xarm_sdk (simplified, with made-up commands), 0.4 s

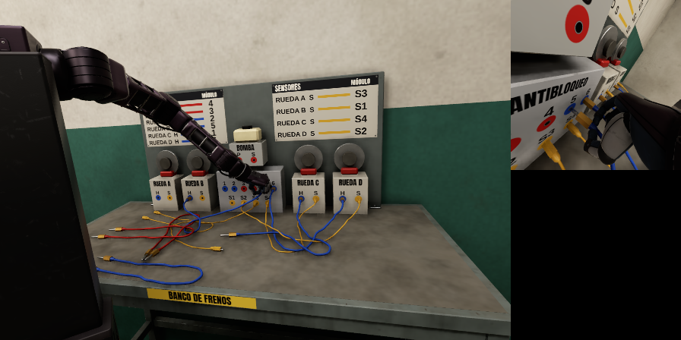R 230 -651 92, 23 -23 -95, -41 -90 11, 1, tips 16 28 91, 18 46 92, 5 38 52, -8 36 47, -18 35 43. Base. Camera -688 -199 423, 88 -41 -22, -44 -90 -7
arm.set_servo_cartesian([229.7, -651.1, 92.4, 173.2, -17.8, -22.5])
arm.set_gripper_position(16)
arm.move_thumb(15.6, 27.9, 90.9)
arm.move_index(17.6, 45.8, 91.8)
arm.move_middle(5.5, 38.1, 52.4)
arm.move_ring(-8.4, 36.0, 47.2)
arm.move_little(-18.2, 34.9, 42.7)
base.move(0.0, 0.0, 0.0)

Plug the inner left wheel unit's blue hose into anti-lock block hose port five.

arm.set_servo_cartesian([231.3, -650.9, 92.7, 173.2, -17.8, -22.3])
arm.set_gripper_position(0)
arm.move_thumb(16.6, 42.9, 82.9)
arm.move_index(18.6, 32.8, 83.8)
arm.move_middle(5.5, 38.2, 52.4)
arm.move_ring(-8.5, 35.7, 47.0)
arm.move_little(-18.0, 34.9, 42.6)
